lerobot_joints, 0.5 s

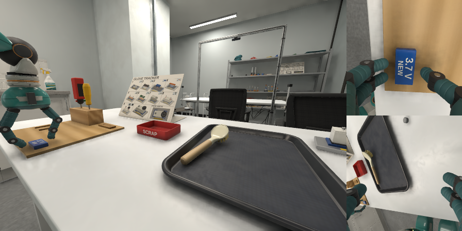R joints 156 116 -118 124 -53 60 -40, 436 -257 960, 23 60 -77, -27 -72 -64, 109, tips 0 -64 145, 12 63 146, -12 62 147. L joints 107 143 -108 116 -79 64 -6, 232 589 786, -1 0 -100, 100 6 -1, 46, tips 0 32 145, 12 -30 146, -12 -31 146. Torso joints 350. Base. Head 34 12. Camera 168 53 926, 81 55 -20, 56 -83 0
{"right_j1.pos": 155.8, "right_j2.pos": 116.4, "right_j3.pos": -117.5, "right_j4.pos": 123.7, "right_j5.pos": -52.7, "right_j6.pos": 59.8, "right_j7.pos": -39.7, "right_grip.pos": 87, "right_thumb_x.pos": 0.0, "right_thumb_y.pos": -64.1, "right_thumb_z.pos": 145.2, "right_index_x.pos": 11.5, "right_index_y.pos": 62.7, "right_index_z.pos": 146.4, "right_middle_x.pos": -11.5, "right_middle_y.pos": 62.3, "right_middle_z.pos": 146.9, "left_j1.pos": 107.0, "left_j2.pos": 143.0, "left_j3.pos": -108.5, "left_j4.pos": 115.6, "left_j5.pos": -79.4, "left_j6.pos": 63.9, "left_j7.pos": -6.0, "left_grip.pos": 36, "left_thumb_x.pos": 0.0, "left_thumb_y.pos": 31.9, "left_thumb_z.pos": 145.4, "left_index_x.pos": 11.5, "left_index_y.pos": -30.3, "left_index_z.pos": 146.2, "left_middle_x.pos": -11.5, "left_middle_y.pos": -31.1, "left_middle_z.pos": 146.5, "t1.pos": 350.2, "forward.pos": 0.0, "left.pos": 0.0, "turn_left.pos": 0.0, "pan.pos": 34.3, "tilt.pos": 11.5}

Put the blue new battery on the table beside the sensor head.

{"right_j1.pos": 155.6, "right_j2.pos": 116.4, "right_j3.pos": -117.7, "right_j4.pos": 123.7, "right_j5.pos": -52.7, "right_j6.pos": 59.6, "right_j7.pos": -39.9, "right_grip.pos": 87, "right_thumb_x.pos": 0.0, "right_thumb_y.pos": -63.8, "right_thumb_z.pos": 145.3, "right_index_x.pos": 11.5, "right_index_y.pos": 62.6, "right_index_z.pos": 146.8, "right_middle_x.pos": -11.5, "right_middle_y.pos": 61.7, "right_middle_z.pos": 146.8, "left_j1.pos": 105.9, "left_j2.pos": 142.4, "left_j3.pos": -108.6, "left_j4.pos": 115.5, "left_j5.pos": -79.1, "left_j6.pos": 62.6, "left_j7.pos": -5.9, "left_grip.pos": 36, "left_thumb_x.pos": 0.0, "left_thumb_y.pos": 31.7, "left_thumb_z.pos": 145.3, "left_index_x.pos": 11.5, "left_index_y.pos": -30.5, "left_index_z.pos": 146.1, "left_middle_x.pos": -11.5, "left_middle_y.pos": -30.8, "left_middle_z.pos": 146.5, "t1.pos": 351.2, "forward.pos": 0.0, "left.pos": 0.0, "turn_left.pos": 0.0, "pan.pos": 34.3, "tilt.pos": 11.5}
